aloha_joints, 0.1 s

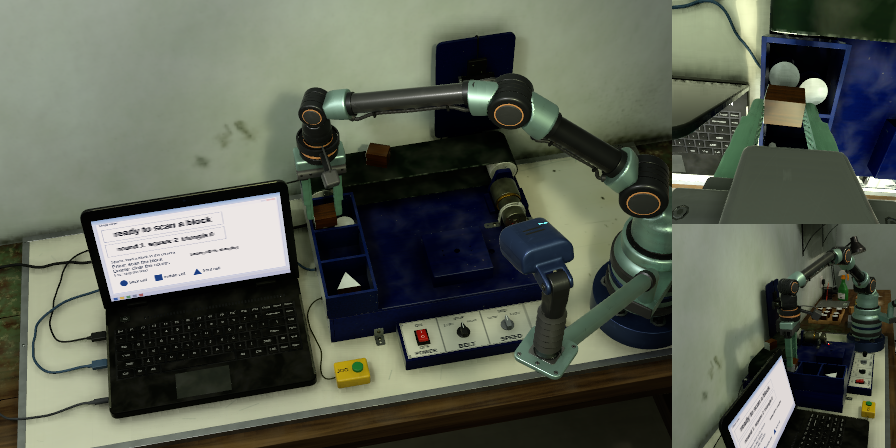R joints -24 50 54 76 69, 505 222 88, 0 0 -100, -71 -70 0, 37. Camera -322 1237 1482, 42 -53 -74, -82 -58 -5
[-0.415, 0.879, 0.938, 1.327, 1.206, 0.46]

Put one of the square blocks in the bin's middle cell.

[-0.425, 0.822, 0.918, 1.405, 1.217, 0.01]
